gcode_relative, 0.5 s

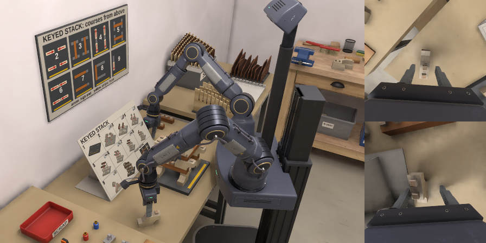R 509 -286 29, 10 22 -97, -41 -88 -24, 75. L 463 286 83, 0 0 -100, 31 -95 0, 52. Base. Camera 370 1317 1105, -2 -86 -52, -100 -2 6

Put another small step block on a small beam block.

T1 G91 G1 X0.6 Y-0.4 Z0.1 A0.0 B0.1 C0.1 S19.5
